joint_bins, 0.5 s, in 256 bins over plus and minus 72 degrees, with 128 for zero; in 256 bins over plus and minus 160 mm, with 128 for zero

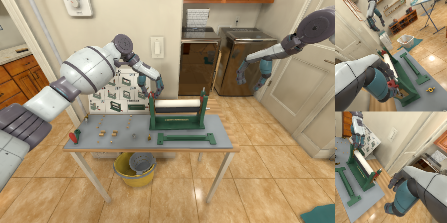R joints 148 72 -113 105 95 -58 10, 724 -397 327, 0 0 -100, 92 39 0, 48, tips 21 24 153, 34 93 155, 10 92 155. L joints 102 25 -58 71 97 -85 -51, 833 30 229, 1 0 -100, 5 100 0, 23, tips 22 -35 153, 35 -79 155, 10 -79 154. Torso joints 442. Base. Head -4 38. Camera 220 -7 590, 79 -6 -62, -8 -100 0

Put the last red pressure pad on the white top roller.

128 128 128 128 128 128 128 103 128 128 128 128 128 128 128 128 128 125 128 128 128 126 130 126 18 129 128 128 128 128 128 128 128 128 128 128 128 128 128 128
